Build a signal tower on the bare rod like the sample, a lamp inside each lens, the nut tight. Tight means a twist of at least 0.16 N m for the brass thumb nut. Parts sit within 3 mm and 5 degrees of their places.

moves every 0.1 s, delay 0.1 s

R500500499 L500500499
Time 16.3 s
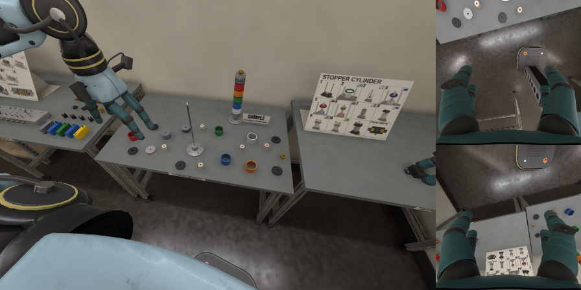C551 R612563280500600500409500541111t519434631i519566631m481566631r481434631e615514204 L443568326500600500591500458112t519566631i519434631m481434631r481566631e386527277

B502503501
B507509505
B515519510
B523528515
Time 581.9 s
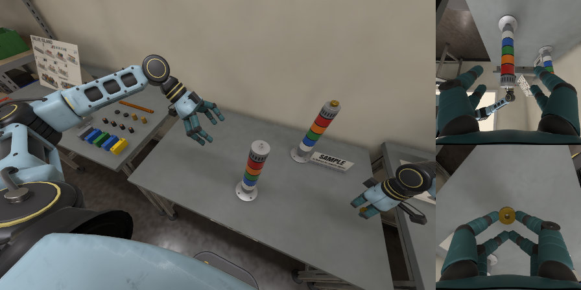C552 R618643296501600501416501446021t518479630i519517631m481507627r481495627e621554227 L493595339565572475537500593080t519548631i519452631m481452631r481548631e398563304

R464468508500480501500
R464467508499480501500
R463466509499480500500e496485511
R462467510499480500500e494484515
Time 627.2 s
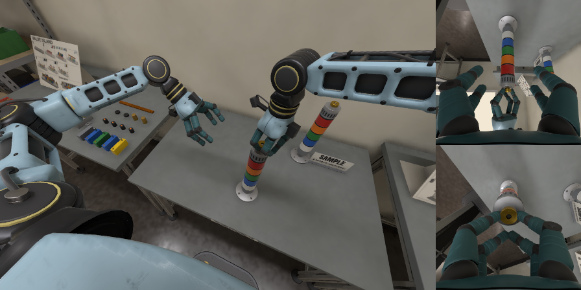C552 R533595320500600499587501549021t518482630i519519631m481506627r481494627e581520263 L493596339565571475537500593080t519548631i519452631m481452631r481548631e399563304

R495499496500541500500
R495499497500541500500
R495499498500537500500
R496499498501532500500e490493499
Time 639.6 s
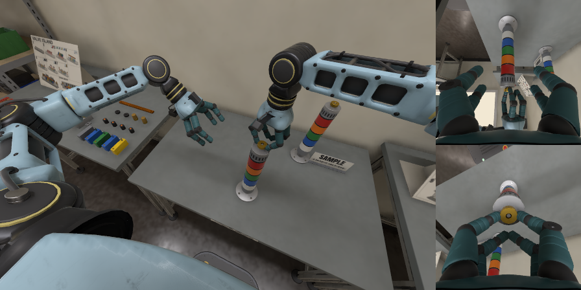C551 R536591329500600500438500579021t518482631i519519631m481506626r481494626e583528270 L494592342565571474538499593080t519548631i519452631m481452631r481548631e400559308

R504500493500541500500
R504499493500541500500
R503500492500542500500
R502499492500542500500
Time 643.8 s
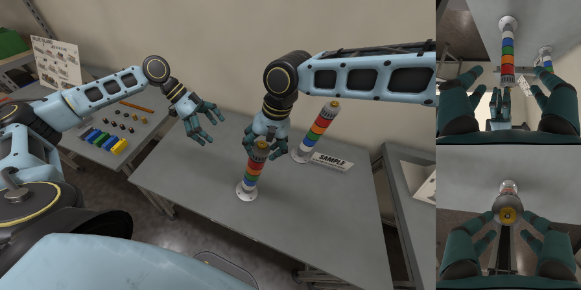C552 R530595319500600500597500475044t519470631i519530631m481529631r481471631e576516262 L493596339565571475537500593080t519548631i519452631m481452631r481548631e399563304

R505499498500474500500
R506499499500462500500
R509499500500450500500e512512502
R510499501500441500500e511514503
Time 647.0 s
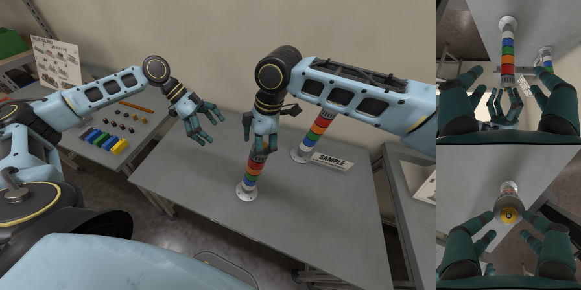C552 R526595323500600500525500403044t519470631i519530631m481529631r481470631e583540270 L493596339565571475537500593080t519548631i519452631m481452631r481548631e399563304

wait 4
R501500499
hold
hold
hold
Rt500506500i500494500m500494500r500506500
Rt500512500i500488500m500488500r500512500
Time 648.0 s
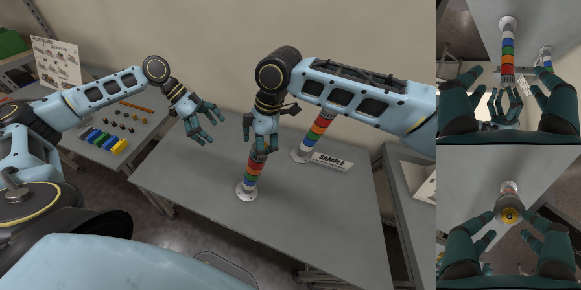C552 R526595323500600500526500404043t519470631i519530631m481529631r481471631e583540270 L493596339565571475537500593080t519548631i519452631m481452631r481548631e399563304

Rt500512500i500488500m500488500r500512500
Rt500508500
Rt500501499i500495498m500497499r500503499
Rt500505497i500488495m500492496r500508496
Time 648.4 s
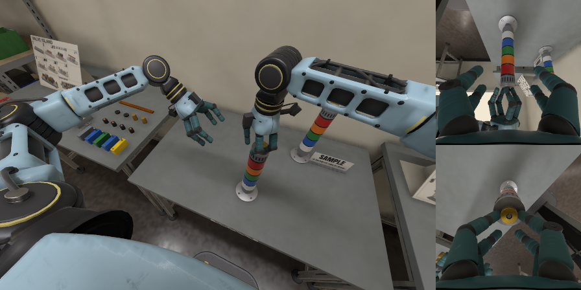C552 R526595323500600500526500404024t519481632i519522632m481518631r481482631e583540270 L493596339565571475537499593080t519548631i519452631m481452631r481548631e399563304

Rt500510495i500481492m500485493r500515493
Rm500487494r500513494
Rt500512496i500479492m500489496r500511496
Rm500495498r500505498
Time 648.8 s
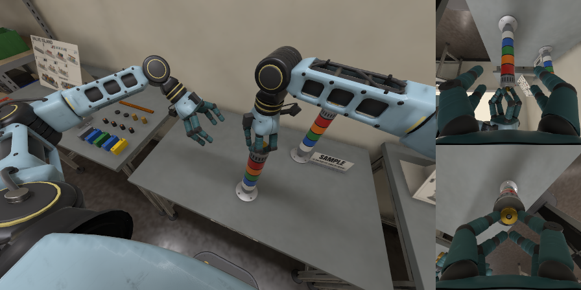C552 R526595323500600500526500404022t519482630i519521631m481507626r481493626e583540270 L493596339565571475537500593080t519548631i519452631m481452631r481548631e399563304

Rr500505499
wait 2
R500499499501504500500
R500499500501508500500
R500499501500515500500
R500499502500519500500
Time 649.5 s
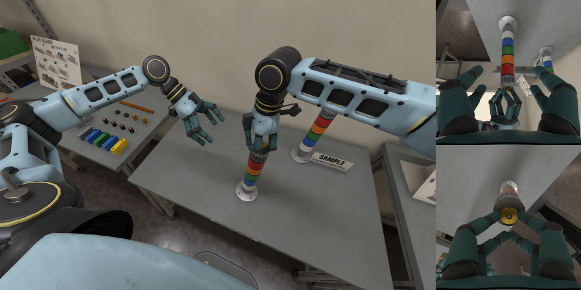C552 R526595323500600500523501403022t519482630i519520631m481506626r481494627e583540270 L493596339565571475537500593080t519548631i519452631m481452631r481548631e399563304

R501499503500523500500
R501499503500524500500e496497501
R501499503500525500500e496496501
R501499503501525500500e496496501
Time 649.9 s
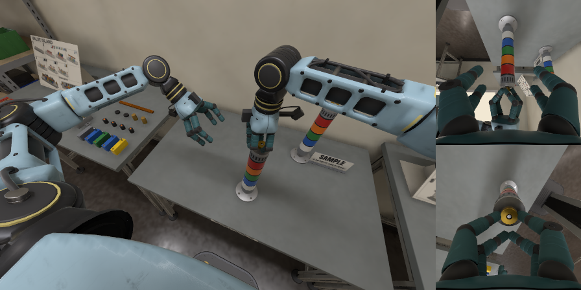C552 R526595324500600500499500400022t518482630i519520631m481506626r481494627e582540271 L493596339565571475537499593080t519548631i519452631m481452631r481548631e399563304

R502499503501525500500e497498501
R502499503501524500500e497498501
R503499503500524500500e497498501
R503499502500524500500
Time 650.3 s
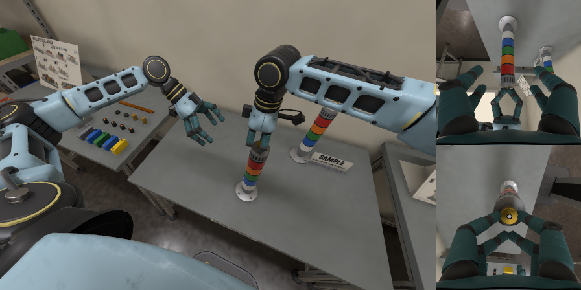C552 R527595326500600501467501406021t518482630i519520631m481506626r481494627e581539271 L493596339565571475537499593080t519548631i519452631m481452631r481548631e399563304

R503499502500525500500
R504499502500525500500
R504499502500525500500
R504499502500525500500
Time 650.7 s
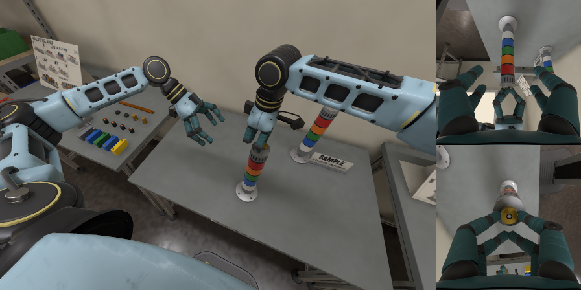C552 R528596327500600500442500419021t518482630i519520631m481506626r481494627e581539271 L493596339565571475537500593080t519548631i519452631m481452631r481548631e399563304

R504499502500524500500
R505499502500524500500e497496500
R505499501500524499500
R505499501500525499500
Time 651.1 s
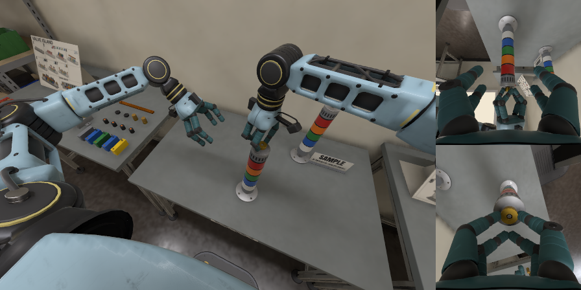C551 R529591330500600500423500436021t518483630i519520631m481506626r481494627e581535273 L494592342565571474538499593080t519548631i519452631m481452631r481548631e400559308

R505499501501525500500
R505499500501525500500
R505499500500524500500
R505499500500524500500
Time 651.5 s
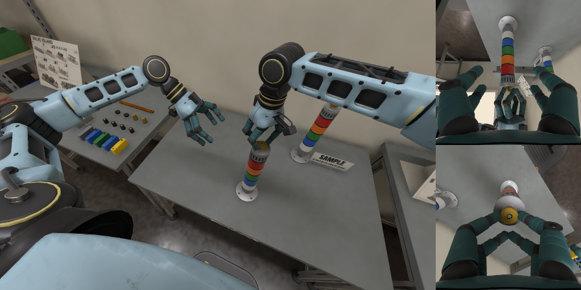C551 R531591331500600501407500464021t518483630i519521631m481506626r481494627e581533272 L495592342565571474538499593080t519548631i519452631m481452631r481548631e400559308

R505499500500524500500
R506499500500525500500e499496499
R506499499500525500500
R506499499500525500500
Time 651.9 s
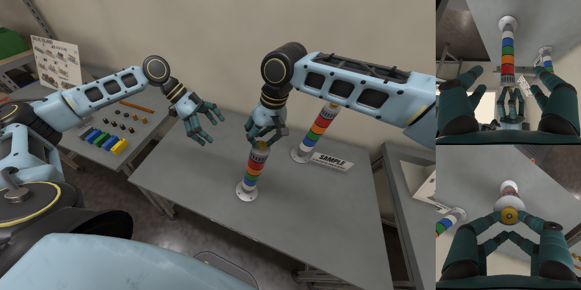C552 R531595328500600500400500491021t519483630i519520631m481506626r481494627e581536270 L493596339565571475537499593080t519548631i519452631m481452631r481548631e399563304

R505499498500524500500
R505499498500524500500
R505498498500524500500
R506498497500525500500
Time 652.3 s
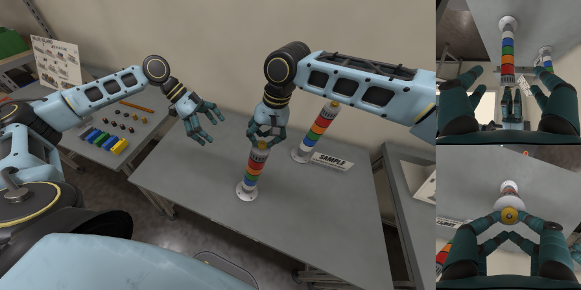C551 R533591331500600500402500520021t519483630i519520631m481506626r481494627e582531271 L494591342565571474538499593080t519548631i519452631m481452631r481548631e400559308

R505499497500525500500e500495498
R505499497500525500500
R505499496500525500500
R504498496500525500500
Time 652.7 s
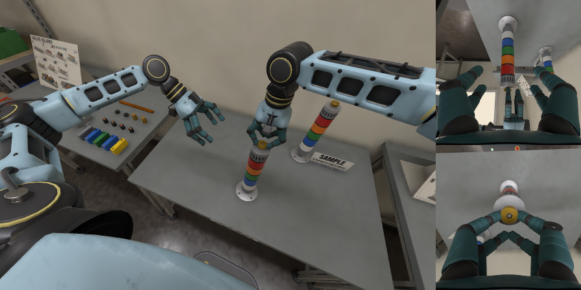C552 R533595328500600500410500543021t519483630i519520631m481506626r481494627e582534269 L493596339565571475537500593080t519548631i519452631m481452631r481548631e399563304

R504499496500524500500
R504499496500524500500
R503499495500524500500
R503499495500525500500e500494498
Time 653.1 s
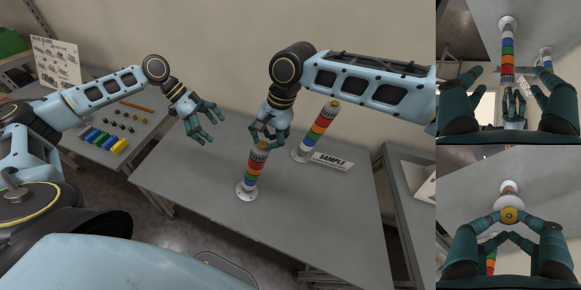C552 R534595327500600500426500567021t519482630i519520631m481506626r481494627e583533268 L493595339565571475537500593080t519548631i519452631m481452631r481548631e399563304

R503499495500525500500
R503499495500525500500
R503498495500525500500
R502498495500524500500
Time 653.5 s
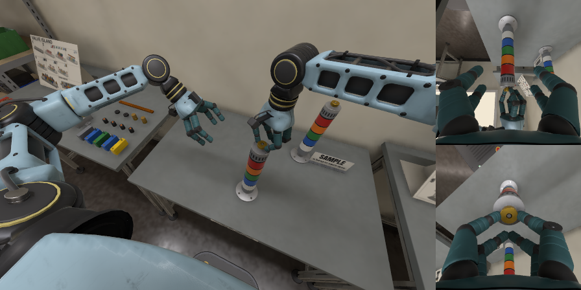C552 R535595326501600500451500587021t519482630i519520631m481506626r481494627e584531267 L493595339565571475537499593080t519548631i519452631m481452631r481548631e399563304

R502499495500524500500
R502499494500525500500
R501499494500525500500e500494498
R501499494500525500500e499494498
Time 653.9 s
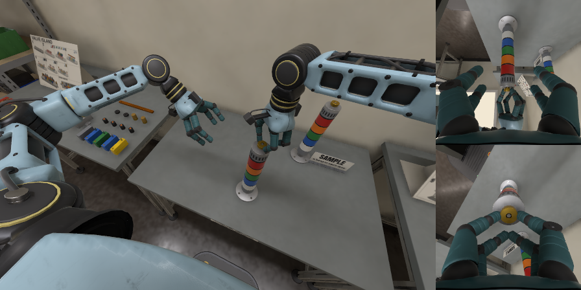C552 R535595324501600500477500597021t519482630i519520631m481506626r481494627e584530266 L493595339565571475537500593080t519548631i519452631m481452631r481548631e399563304

R501499494500525500500e499494498
R501499494500524501500e500495498
R501499495500524501500
R500499494500525501500
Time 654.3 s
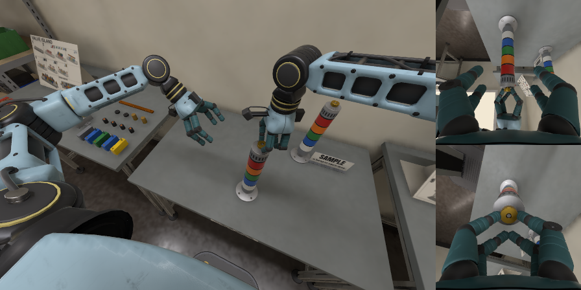C552 R535595323501600500502500600021t519482630i519520631m481506626r481494627e584528265 L493596339565571475537500593080t519548631i519452631m481452631r481548631e399563304

R500498494500525500500
R499498494500525500500
R499499494500525500500
R499499495500525500500
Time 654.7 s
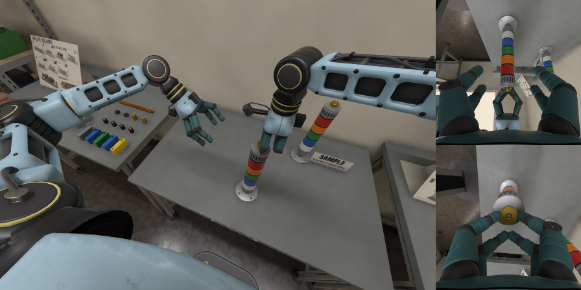C552 R535595322500600499534500594021t519482630i519520631m481506626r481494627e585526264 L493596339565571475537500593080t519548631i519452631m481452631r481548631e399563304

R499499495500524500500e496494499
R498499495500524500500
R498499495500524500500
R498499495500525500500
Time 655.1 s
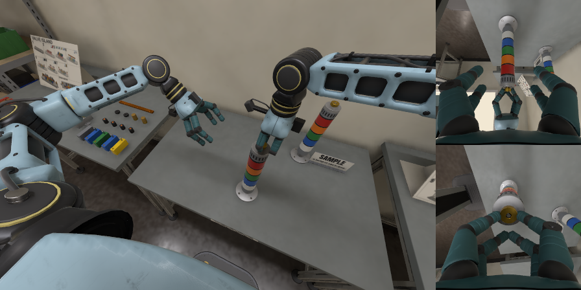C552 R534595321500600499559500581021t519482630i519520631m481506626r481494627e584524264 L493596339565571475537500593080t519548631i519452631m481452631r481548631e399563304

R498499496500525500500
R497499496500525500500
R497499496500525500500e495494499
R497499496500525500500e495493499
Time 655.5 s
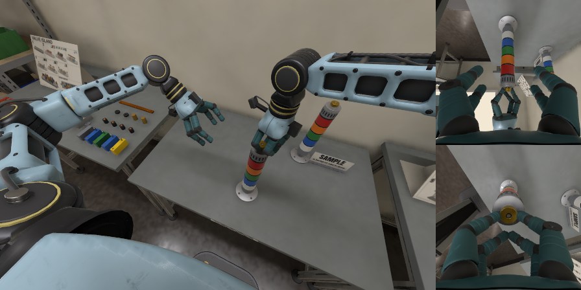C552 R533595320500600499579500561021t519482630i519519631m481506626r481494627e583523263 L493596339565571475537499593080t519548631i519452631m481452631r481548631e399563304

R497499497501525500500e495493499
R497499497501524500500e495494499
R497499498501524501500e494495499
R497499498500524500500
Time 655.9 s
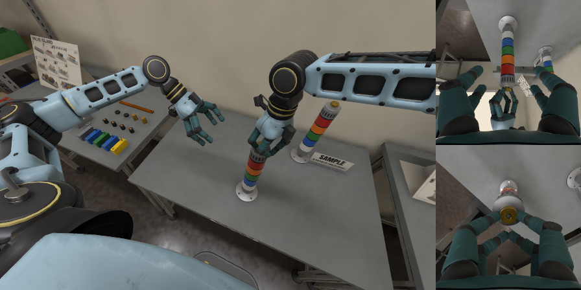C552 R532595319500600500592500539021t518482630i519519631m481506626r481494627e582521263 L493596339565571475537499593080t519548631i519452631m481452631r481548631e399563304

R496499498500525500500
R496499498500524500500
R497499498500520500500
R498499498500515500500
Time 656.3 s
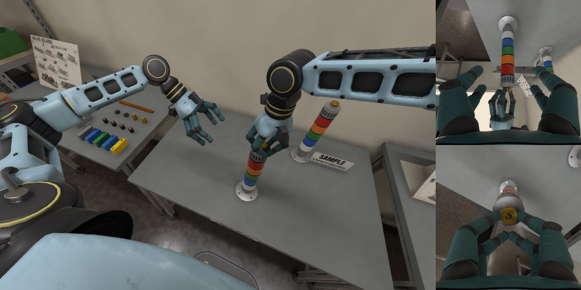C552 R531595319500600499600500509021t518482630i519519631m481506626r481494627e579519263 L493596339565571475537500593080t519548631i519452631m481452631r481548631e399563304

R499499498500511500500
R501499498500498500500
hold
hold
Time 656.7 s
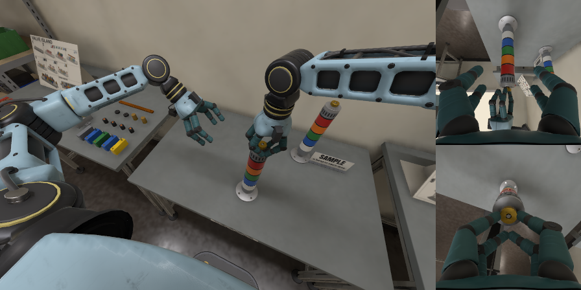C552 R531595319500600499600500502021t518482630i519519631m481506626r481494627e579519263 L493596339565571475537499593080t519548631i519452631m481452631r481548631e399563304

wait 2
Rt501514495i499474488m500490495r500510495
Rt501518493i499469484m500485492r500515491
Ri499468484m500484492r500515491
Rt500520492i499467483m500483491r500516491
Ri499468483
Ri499468483
Ri499468483
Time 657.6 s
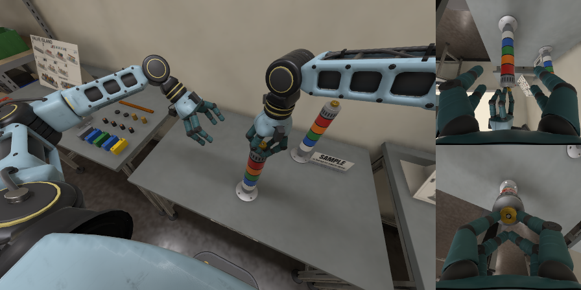C552 R531595319500600499600500505020t518482630i519519631m481505626r481494626e579519263 L493596339565571475537500593080t519548631i519452631m481452631r481548631e399563304

R500499498500502500500
R499500499500504500500
R499500499501507500500
R498500499501508500500
R498499499500509500500
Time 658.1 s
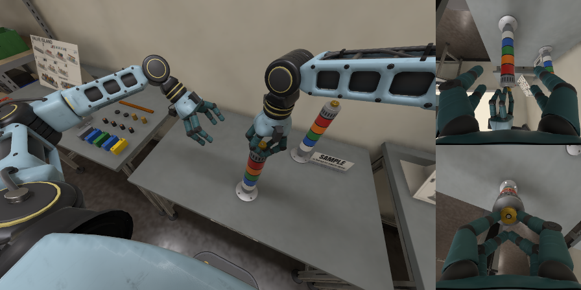C552 R530595319500600500600500499020t518482630i519519631m481505626r481494627e578519263 L493596339565571475537499593080t519548631i519452631m481452631r481548631e399563304

R499499499500509500500
Ri499467483r500517490
Ri499467483
Ri499467483
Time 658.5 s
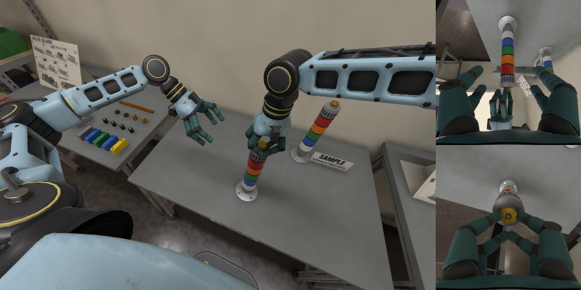C552 R530595319500600499600500492020t518482630i519519631m481505626r481494626e578518263 L493596339565571475537500593080t519548631i519452631m481452631r481548631e398563304

Ri499467482
Ri498467482
Ri498467483
Ri498467483
Ri498467482
Ri498467482
Ri498467482
Ri498467482
Ri498467482
Ri498467482
Ri498467482
Ri498467482
Ri498467482
Rt501510497i499482494m500492496r500509496
Rt500501500i500501500m500500501r500500499
Rt500498500i500502500m500502500r500498500
Rt500496500i500504500m500504500r500496500
Rt500489500i500509500m500515502r500486502
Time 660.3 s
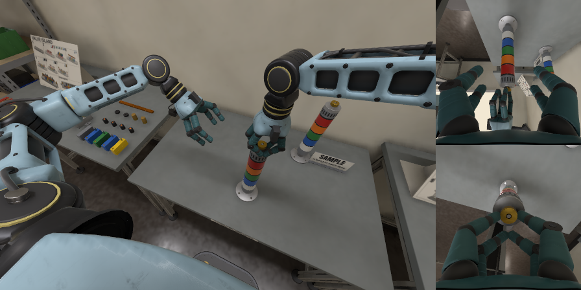C552 R530595320500600500600500491025t518480631i519522631m481507627r481492627e578518263 L493596339565571475537499593080t519548631i519452631m481452631r481548631e399563304

Rt501485500i500514499m500521503r500479503
Rt501490500i500509499m500520503r500480503
Ri500505500m500514502r500486502
Ri500501500m500508501
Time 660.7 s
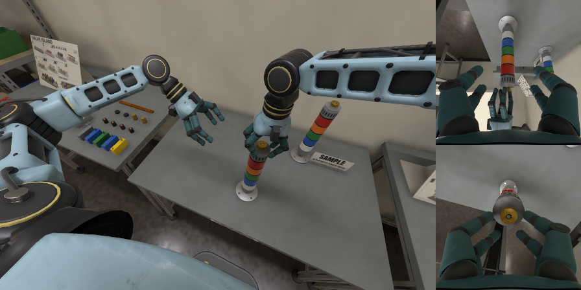C552 R530595319500600500600500491049t518467631i519533631m481527630r481473630e578518263 L493596339565571475537499593080t519548631i519452631m481452631r481548631e399563304

Rr500496501
hold
Rm500502500
Rr500499500
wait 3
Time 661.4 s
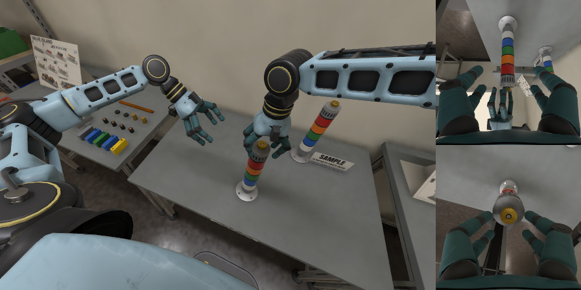C552 R530595319500600500600500491050t519467631i519533631m481533631r481467631e578518263 L493596339565571475537500593080t519548631i519452631m481452631r481548631e399563304

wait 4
R500497498
R500493498
R500487498
R502481498
R506475495e503490492
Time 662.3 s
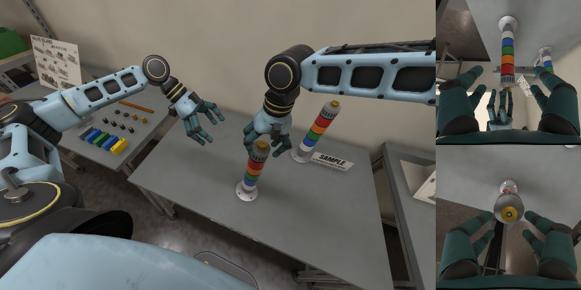C552 R530592319500600500600500491050t519467631i519533631m481533631r481467631e578518262 L493596339565571475537500593080t519548631i519452631m481452631r481548631e399563304

R512473492500499500500e507488488
R520478487500493500500e515490485
R527486483500486500500e523496483
R532493481500480500500e528500482
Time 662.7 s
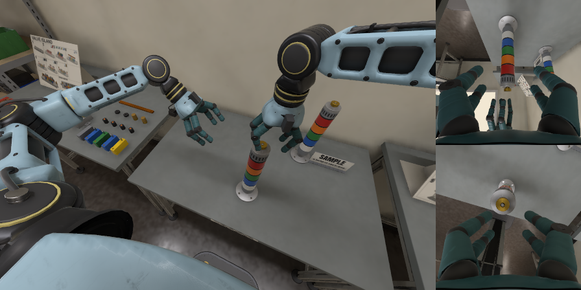C552 R535584316500600500600500498050t519467631i519533631m481533631r481467631e583514257 L493596339565571475537499593080t519548631i519452631m481452631r481548631e399563304

R534497480499477500500e530503482
R534499480499476500500e529504482
R534501481499476500500e528506481
R534503482500476500500
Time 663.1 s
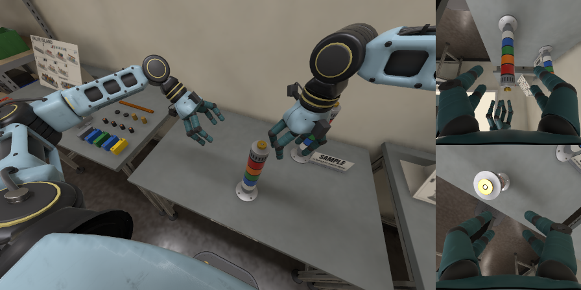C552 R546584310499600500597501524050t519467631i519533631m481533631r481467631e593515250 L493596339565571475537500593080t519548631i519452631m481452631r481548631e399563304

R534505482500476500500
R535507483500476500500
R536508483499476499500
R537508484499476499500
